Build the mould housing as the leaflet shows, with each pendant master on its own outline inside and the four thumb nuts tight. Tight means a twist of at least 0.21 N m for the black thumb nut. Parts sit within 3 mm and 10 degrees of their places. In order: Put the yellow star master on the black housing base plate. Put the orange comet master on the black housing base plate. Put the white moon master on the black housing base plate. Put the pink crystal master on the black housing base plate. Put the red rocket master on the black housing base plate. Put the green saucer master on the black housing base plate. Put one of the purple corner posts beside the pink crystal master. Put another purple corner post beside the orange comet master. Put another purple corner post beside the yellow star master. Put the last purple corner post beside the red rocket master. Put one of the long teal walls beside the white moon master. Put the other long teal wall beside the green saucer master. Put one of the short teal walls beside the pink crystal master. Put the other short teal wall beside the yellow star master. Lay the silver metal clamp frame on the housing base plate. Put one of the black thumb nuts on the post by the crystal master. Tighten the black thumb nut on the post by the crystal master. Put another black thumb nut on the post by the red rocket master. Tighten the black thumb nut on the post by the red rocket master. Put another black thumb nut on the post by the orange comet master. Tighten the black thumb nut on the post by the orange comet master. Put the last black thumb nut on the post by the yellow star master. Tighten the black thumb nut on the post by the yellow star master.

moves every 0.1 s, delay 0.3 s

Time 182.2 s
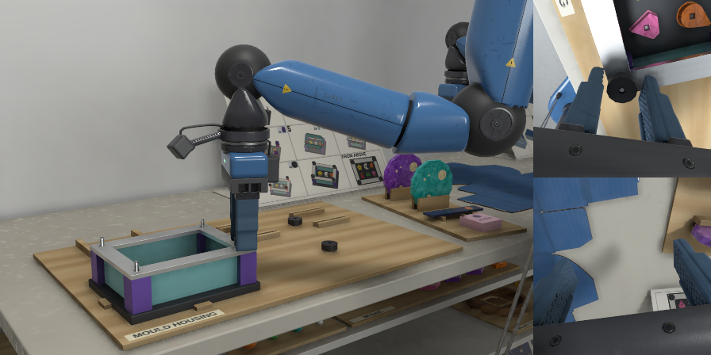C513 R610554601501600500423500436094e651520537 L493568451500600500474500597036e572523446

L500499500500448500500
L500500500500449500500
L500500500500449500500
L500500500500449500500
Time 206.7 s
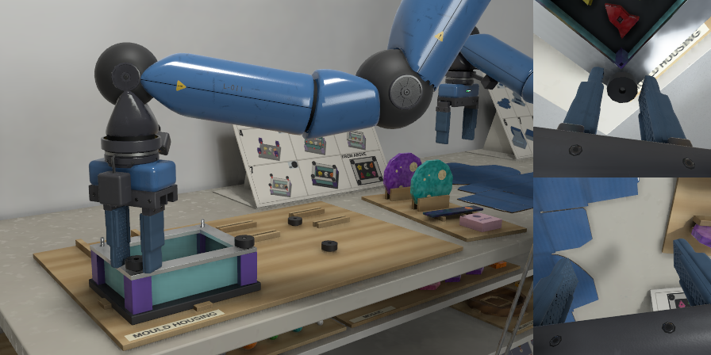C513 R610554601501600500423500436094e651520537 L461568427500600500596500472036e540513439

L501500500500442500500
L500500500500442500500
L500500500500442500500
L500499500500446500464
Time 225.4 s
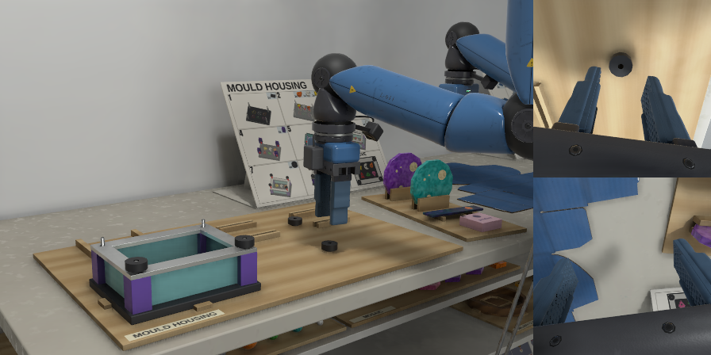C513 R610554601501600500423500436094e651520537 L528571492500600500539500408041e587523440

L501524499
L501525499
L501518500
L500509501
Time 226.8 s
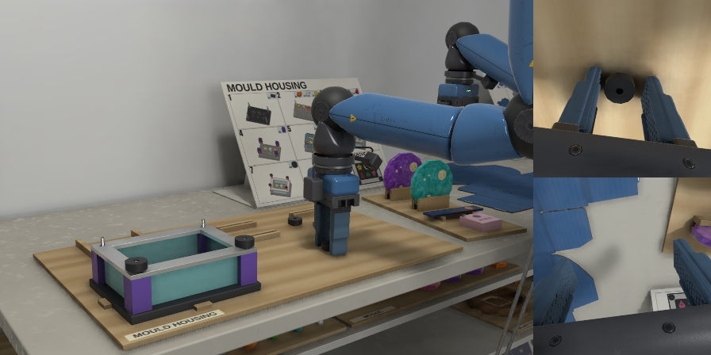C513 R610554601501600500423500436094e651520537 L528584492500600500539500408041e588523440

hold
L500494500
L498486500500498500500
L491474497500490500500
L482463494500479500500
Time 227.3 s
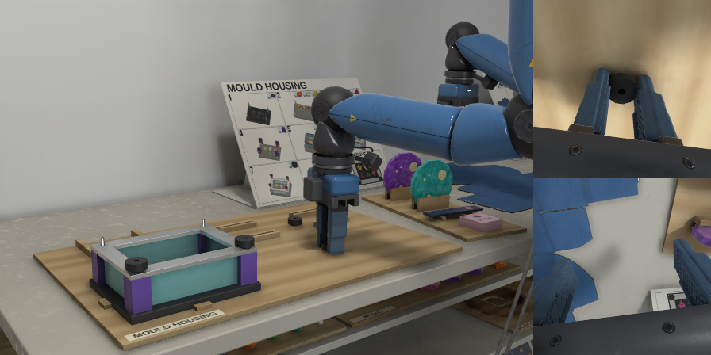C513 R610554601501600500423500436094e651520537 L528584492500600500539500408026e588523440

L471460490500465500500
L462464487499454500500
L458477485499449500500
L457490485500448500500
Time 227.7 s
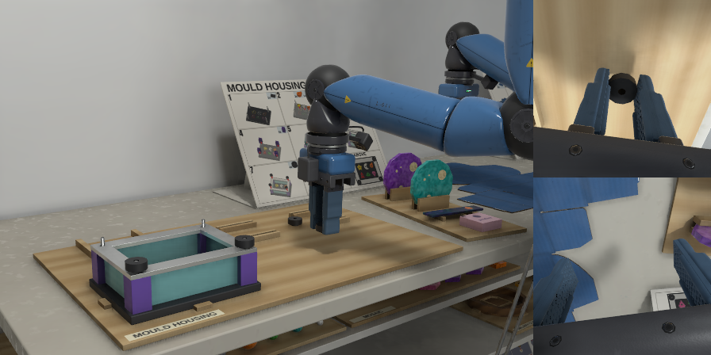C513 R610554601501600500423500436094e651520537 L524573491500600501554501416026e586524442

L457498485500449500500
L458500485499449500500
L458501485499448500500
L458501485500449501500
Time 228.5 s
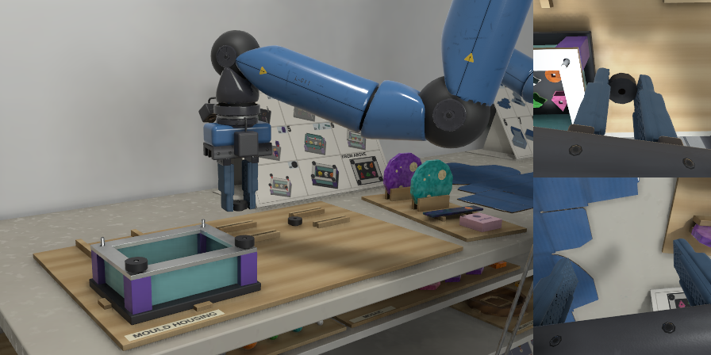C513 R610554601501600500423500436094e651520537 L488563478501600500586499550026e561521453

L496502499500493500500
hold
hold
hold
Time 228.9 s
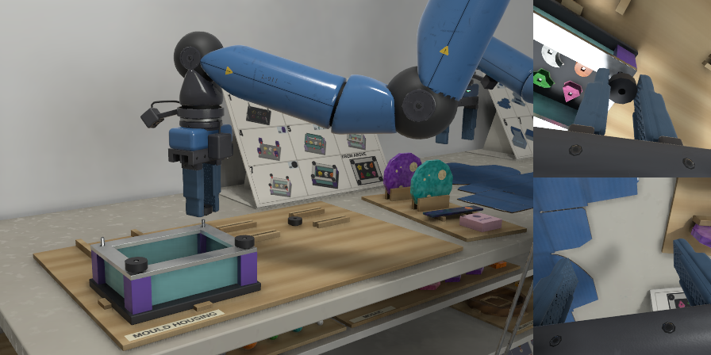C513 R610554601501600500423500436094e651520537 L476564474500600499553500585026e552518454

hold
L500501500
L501502499
L501504499
L500505499500500501500
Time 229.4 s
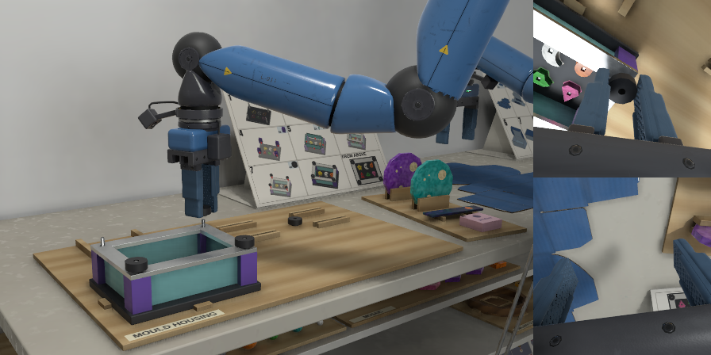C513 R610554601501600500423500436094e651520537 L476564474500600500552500586026e552518454

L500505500
L500505500
L500506500
L499505500
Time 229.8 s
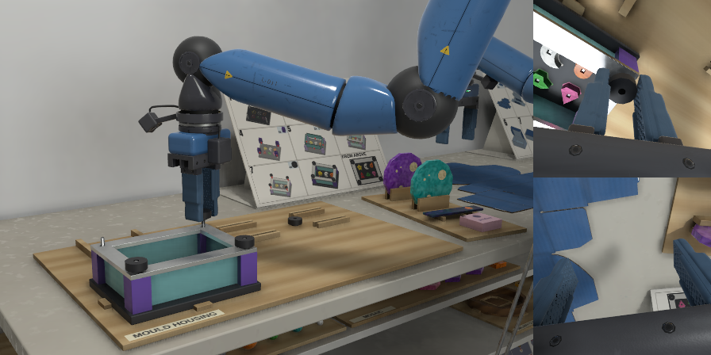C513 R610554601501600500423500436094e651520537 L476565474500600500552500585026e552519453

L499503500
hold
hold
hold
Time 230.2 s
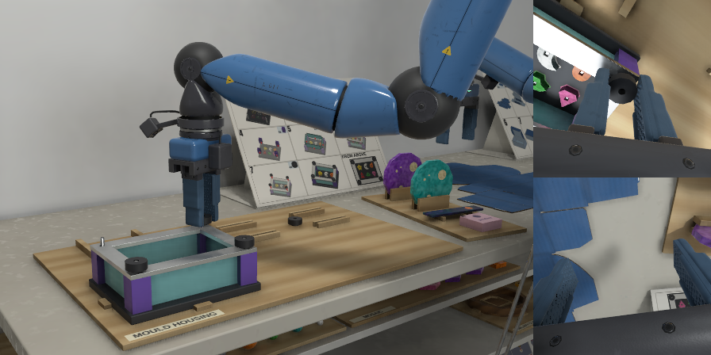C513 R610555601501600500423500436094e651520537 L476567474500600500552500585026e553519453

L500502500500525500500
L500502500500549500500
L501502500500557500500
L501502500500558500500
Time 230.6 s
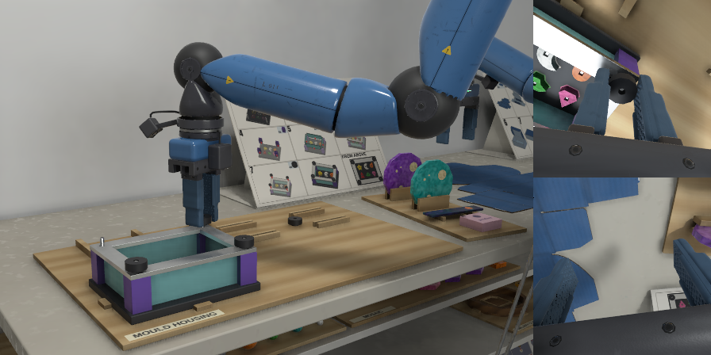C513 R610554601501600500423500436094e651520537 L476567474500600500552500585026e553519453

L501502500500559500500
L501502500500559500500
L501502500500559500500
L501502500500559500500
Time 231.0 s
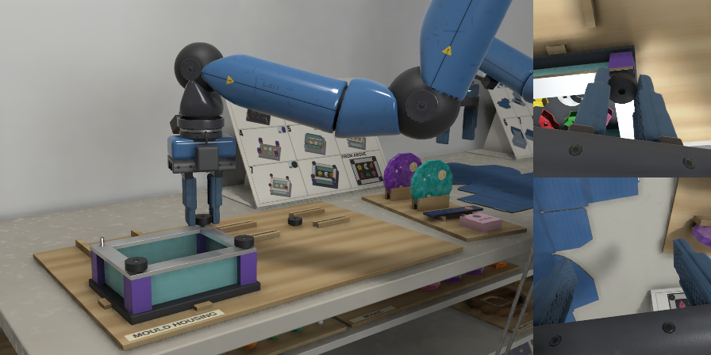C513 R610555601501600500423500436094e651520537 L476567474500600500597500522026e553519453

L501502499500559500500
L501502499500559500500
L501502499500559500500
L501502499500558500500
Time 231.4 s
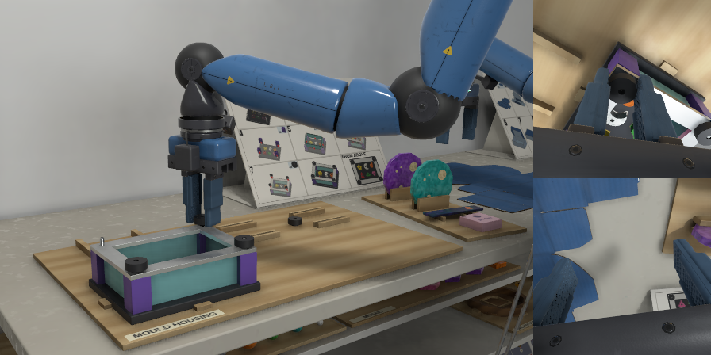C513 R610554601501600500423500436094e651520537 L477567474500600500579500439026e553519453

L501502499500558500500
L501502499500559500500
L500502499500559500500
L500502499500559500500
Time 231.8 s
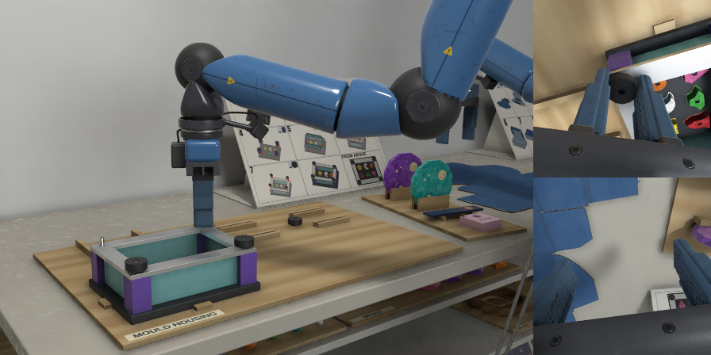C513 R610554601501600500423500436094e651520537 L477567473500600501503501400026e553519453

L500502499500559500500
L500502499500559500500
L500502499500558500500
L500502499500559500500
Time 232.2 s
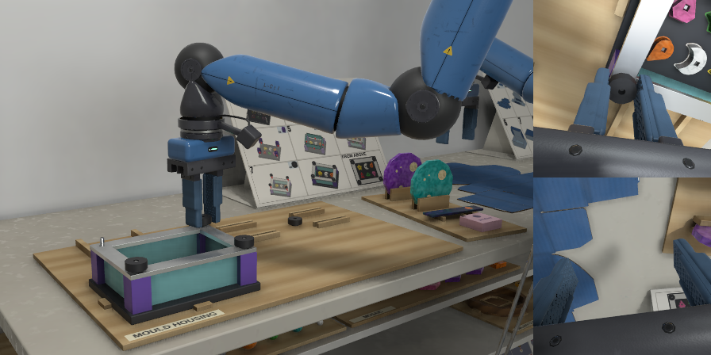C513 R610554601501600500423500436094e651520537 L476568473500600501424500435026e553519453

L500502499500559500500
L500502500500559500500
L500502500500559500500
L500502500500558500500
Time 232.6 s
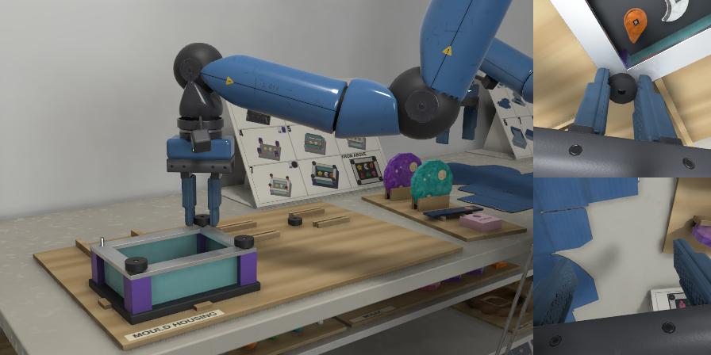C513 R610554601501600500423500436094e651520537 L476568473500600500402500517026e553519453

L500502500500558500500
L500502500500555500515
L500502500500534500510
L500502500500512500500
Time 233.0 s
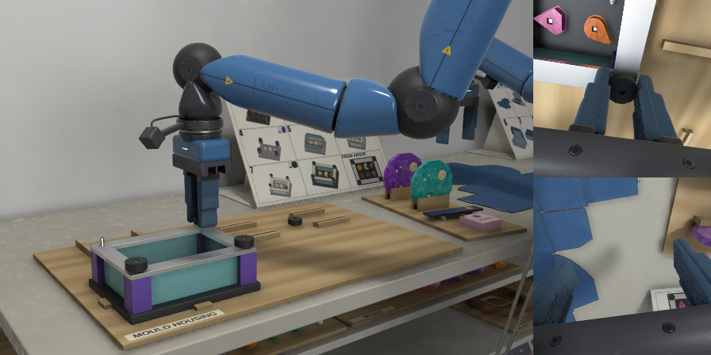C513 R610554601501600500423500436094e651520537 L476568474500600500451500587026e552519453

hold
hold
hold
L500499500500496500500
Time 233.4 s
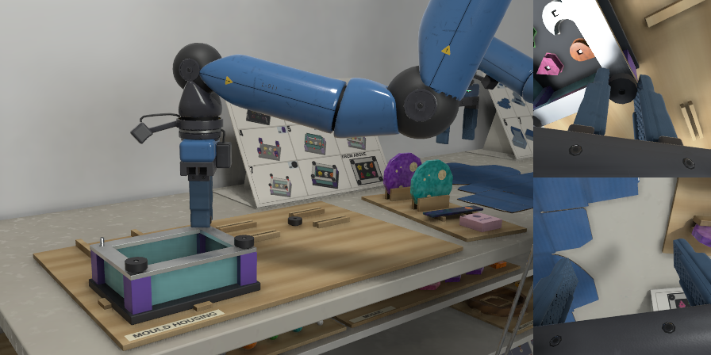C513 R610554601501600500423500436094e651520537 L476568474500600500501500600028e552519453

L501499500500476500500
L501499499500454500500
L500499499500444500500
L500500500500442500500
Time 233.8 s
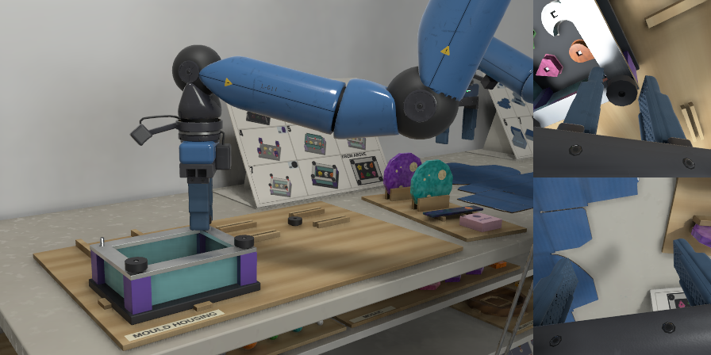C513 R610554601501600500423500436094e651520537 L476568474501600500499500600036e552519453

L500500500500442500500
L501499500500442500500
L501499500500442500500
L501499500500442500500
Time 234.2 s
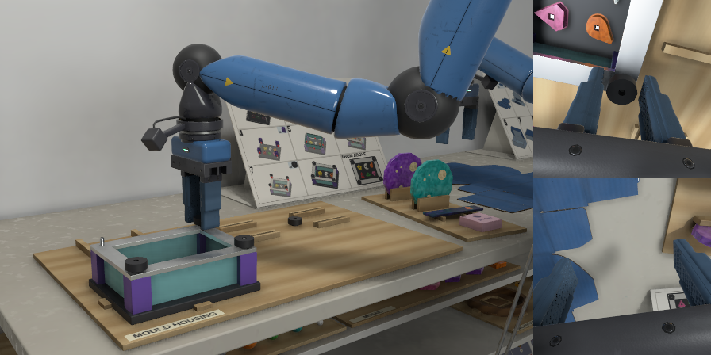C513 R610554601501600500423500436094e651520537 L476568474500600500429500570036e553519453

L500499500500442500500
L500500500500442500500
L500500500500442500500
L501500500500442499500
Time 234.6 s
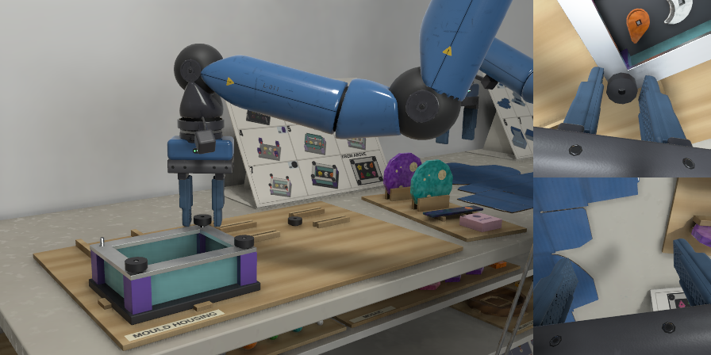C513 R610554601501600500423500436094e651520537 L476568473500600500401500489036e553519453

L500500500500442499500
L500499500500442500500
L500499500500442500500
L500500500500442500500
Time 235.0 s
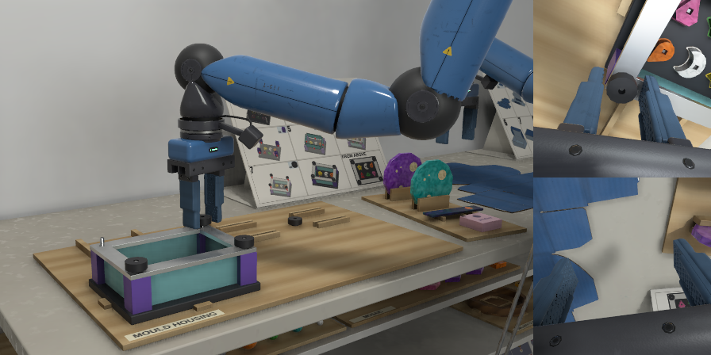C513 R610554601501600500423500436094e651520537 L476568473500600500446500416036e553519453

L500500499500442500500
L500499499500442500500
L500499500500442500500
L500500500500442500500
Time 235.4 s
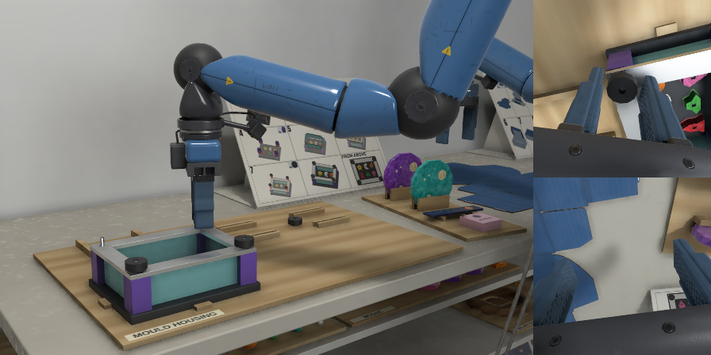C513 R610554601501600500423500436094e651520537 L476568473500600500531500405036e553519453

L500500500500442500500
L500500500500443500500
L500500500500442500500
L501500500500442500500
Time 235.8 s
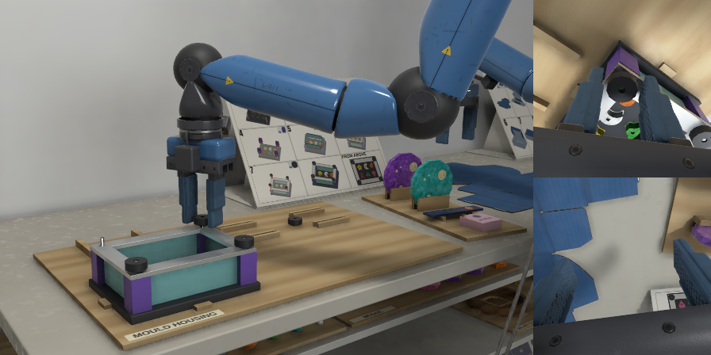C513 R610554601501600500423500436094e651520537 L477568473500600500593500464036e553519453

L501499500500442500500
L500499500500446500464
L500500500500466500500
hold
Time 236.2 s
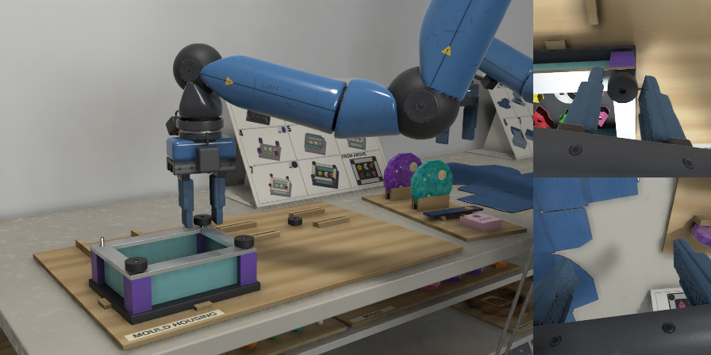C513 R610554601501600500423500436094e651520537 L477568474500600500587500549036e553519453

hold
hold
hold
hold
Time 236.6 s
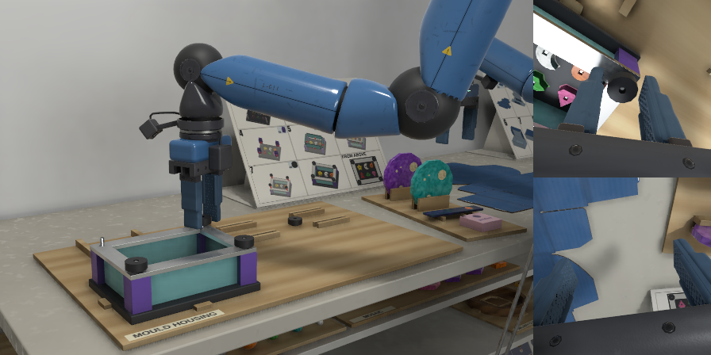C513 R610554601501600500423500436094e651520537 L476568474500600500551500586031e553519453

hold
L500500500500524500500
L500500499500549500500
L500500499500557501500
L500500499500558501500
L499500500500558500500
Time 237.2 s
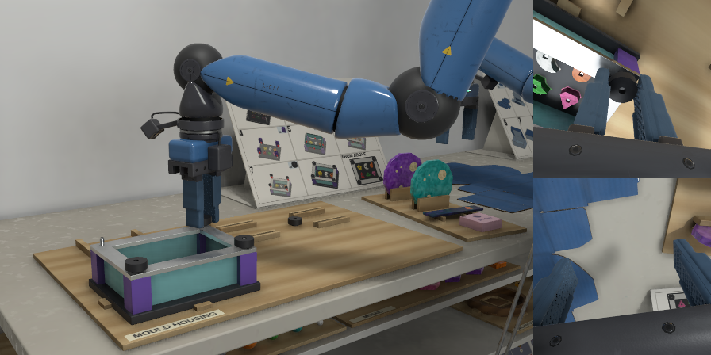C513 R610554601501600500423500436094e651520537 L476568474500600500563500577026e553519453

L499500500500558500500
L499500500500558501500
L499500500500558500500
L499500500500558500500
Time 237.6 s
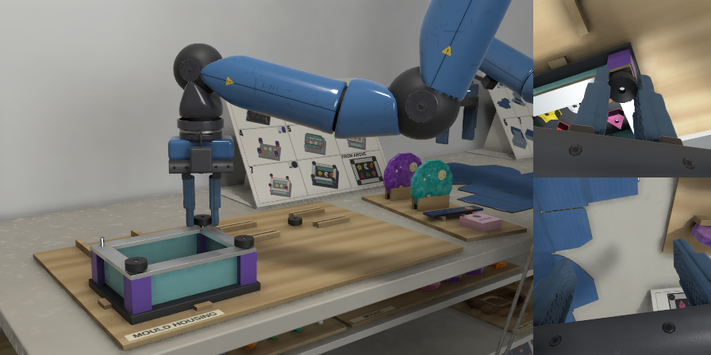C513 R610555601501600500423500436094e651520537 L477568474500600500600500501026e553519453

L499500500500558501500
L499500500500558500500
L499500500500558500500
L499500500500558500500
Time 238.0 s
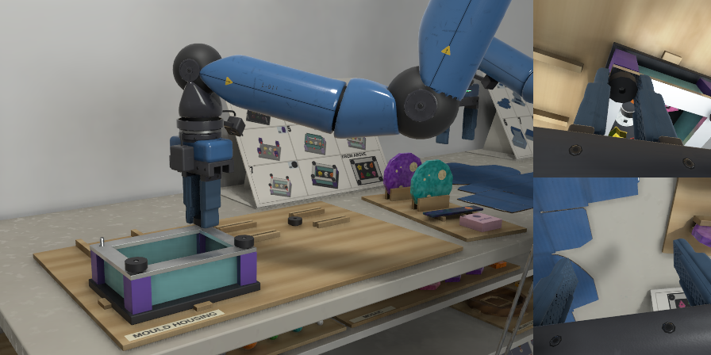C513 R610554601501600500423500436094e651520537 L476568473500600500564500423026e553519453

L499500500500558500500
L499500500501558500500
L500500500500558500500
L500500500500558500500
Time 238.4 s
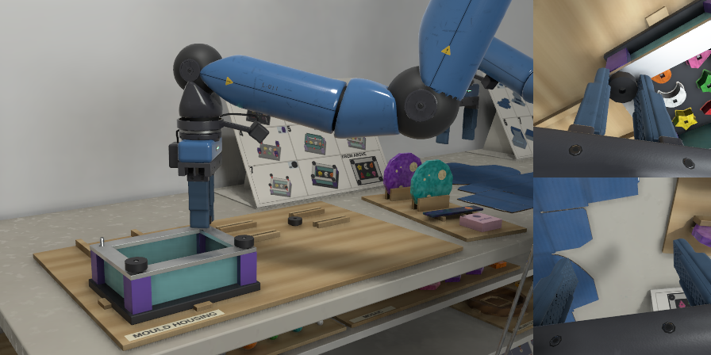C513 R610554601501600500423500436094e651520537 L476568473500600500481500402026e552519453

L500500500500558500500
L500500500500558500500
L500500500500558500500
L500500500500558500500
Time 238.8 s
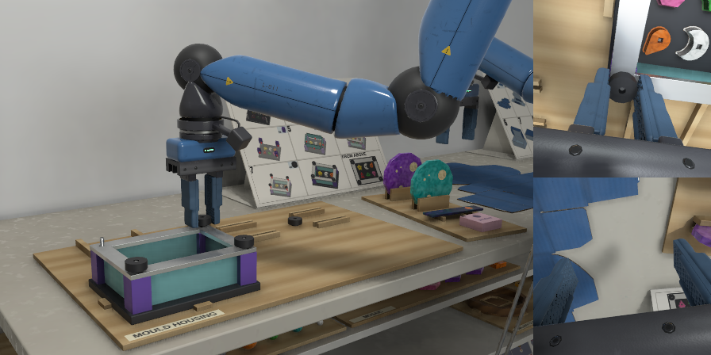C513 R610554601501600500423500436094e651520537 L476568474500600500412500453026e553519453

L500500500500558500500
L500500500500558500500
L500500500500558500500
L500500499500558500500
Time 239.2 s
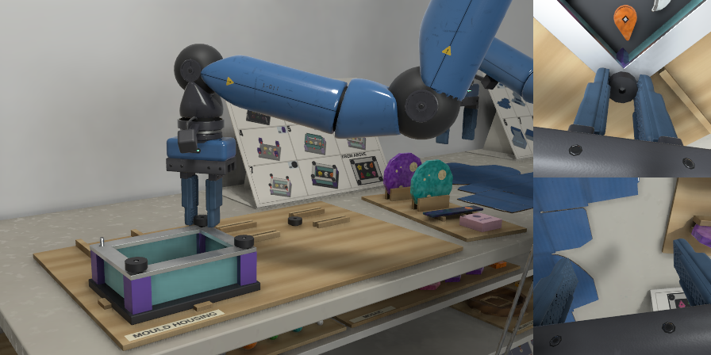C513 R610554601501600500423500436094e651520537 L476568474500600500408500538026e553519453

L501500499500554500515
L501500500500534500510
hold
hold
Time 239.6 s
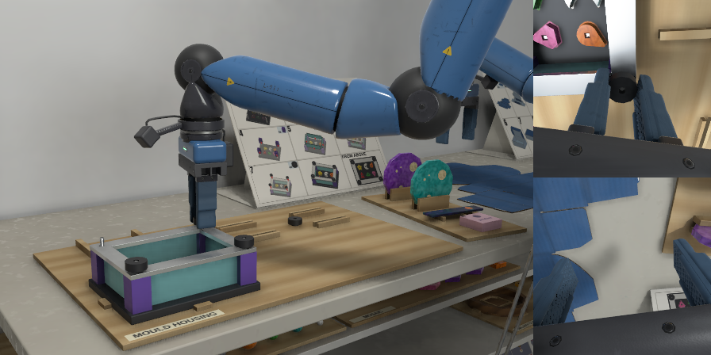C513 R610554601501600500423500436094e651520537 L476568474500600500471500596026e553519453

hold
L500500500
L500500500500496500500
L499500499500476500500
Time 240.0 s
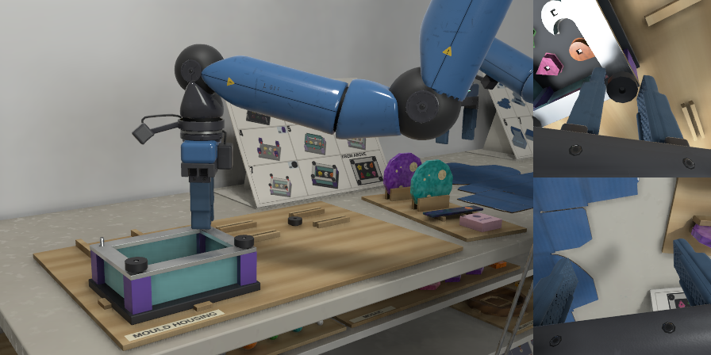C513 R610554601501600500423500436094e651520537 L476568474500600500501500600036e553519453

L499499499500454500500
L500499500500444500500
L500499500500442500500
L500500500500442500500
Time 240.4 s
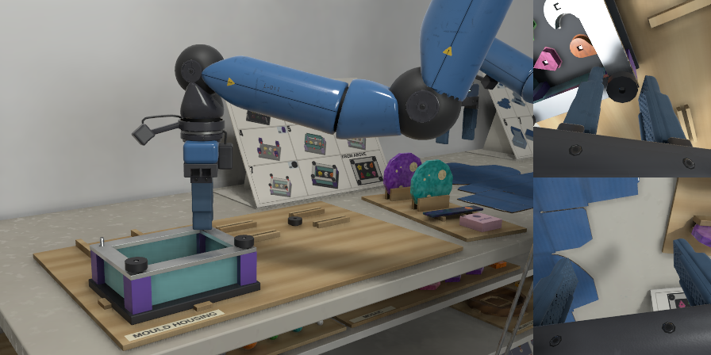C513 R610555601501600500423500436094e651520537 L476568474500600500485500599036e553519453

L500500500500441500500
L500499500500442500500
L500499500500442500500
L500500500500442500500
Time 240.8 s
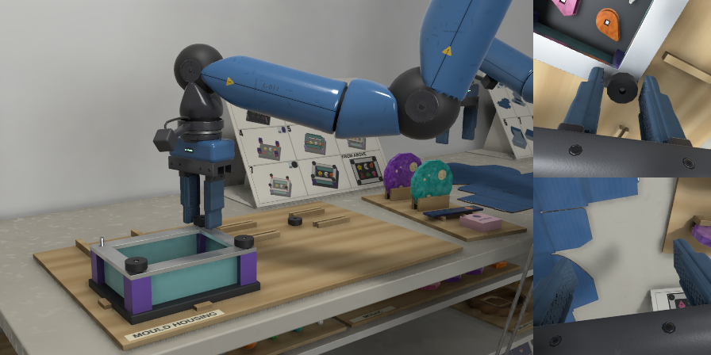C513 R610554601501600500423500436094e651520537 L476568474500600500415500552036e553519453

L500500500500442500500
L500499500500442500500
L500499500500442500500
L500500500500442500500
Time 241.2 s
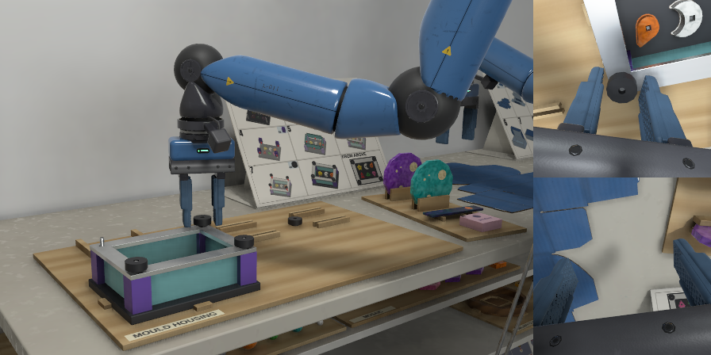C513 R610554601501600500423500436094e651520537 L476568474500600500406500467036e553519453

L500500500500442500500
L500500500500442500500
L500500500500442500500
L500500500500442500500
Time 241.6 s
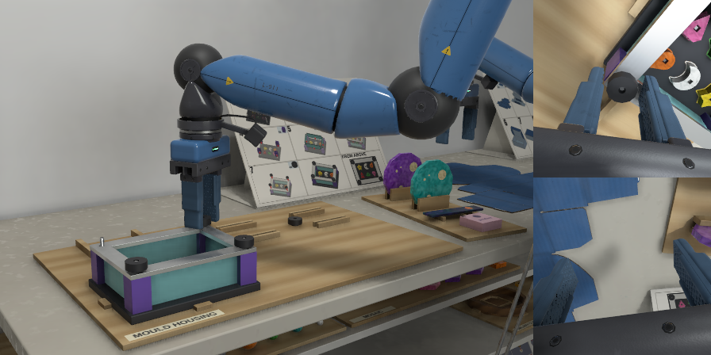C513 R610554601501600500423500436094e651520537 L476568473500600500466500406036e553519453

L500499499500442500500
L500499499500442501500
L500500500500442501500
L501500500500442500500
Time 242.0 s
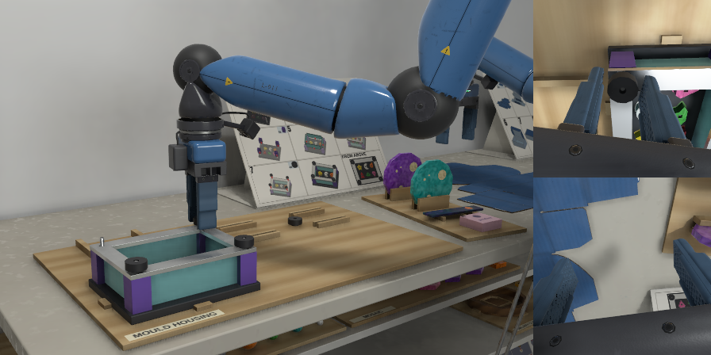C513 R610554601501600500423500436094e651520537 L476568473500600500551500414036e553519453

L500500500501442500500
L500500500500442500500
L500500500500442500500
L500499500500442500500
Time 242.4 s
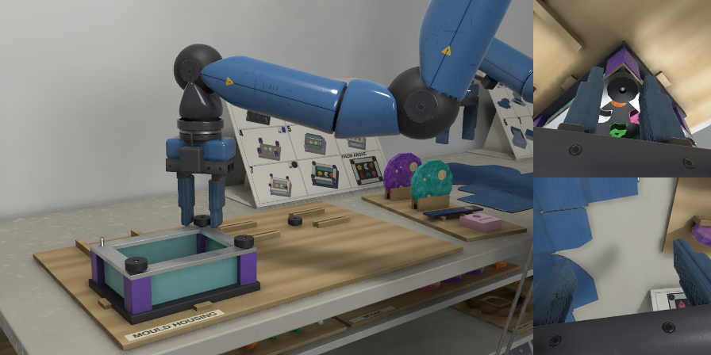C513 R610554601501600500423500436094e651520537 L476568474500600500599500486036e553519453

L500499500500446500464
L500499500500467500500
L500500500500489500500
hold
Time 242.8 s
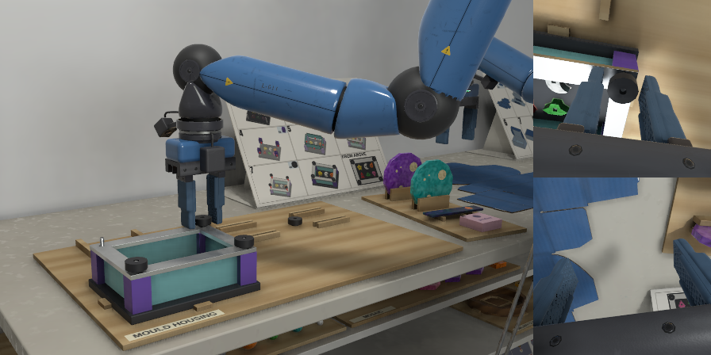C513 R610554601501600500423500436094e651520537 L476568474500600500574500567036e553519453

hold
hold
hold
L500500500500525501500
L500500500500549501500
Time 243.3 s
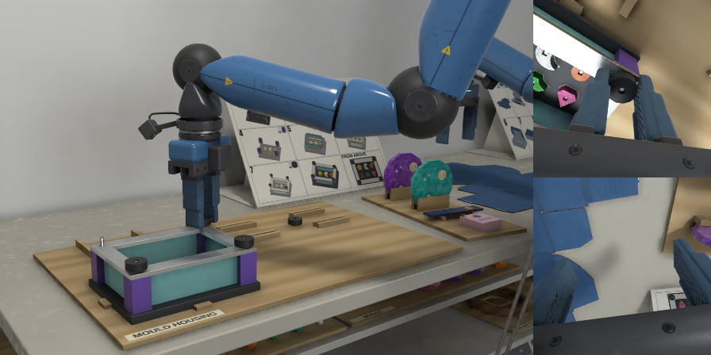C513 R610554601501600500423500436094e651520537 L476568474500600500551500586026e552519453

L500500499500557500500
L500500499500558500500
L500500499500558500500
L500500499500558500500
